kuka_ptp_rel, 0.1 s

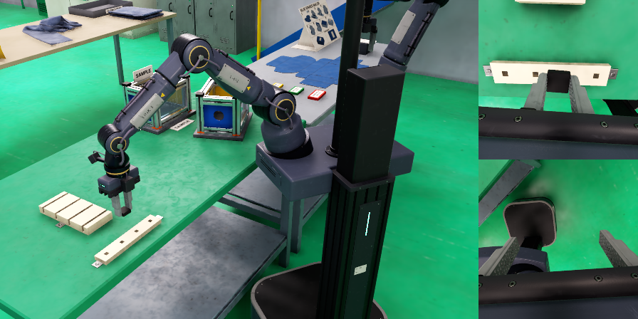R joints -14 -6 -12 106 -22 82 6, 332 -294 352, 0 0 -100, 0 -100 0, 110. L joints 99 33 1 75 3 52 -69, -16 713 94, 0 0 -100, 52 -85 0, 29. Torso joints 595. Base. Camera -1193 838 888, 81 -33 -49, -38 -92 0

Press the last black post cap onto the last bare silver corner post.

L: GRIP(19.9)
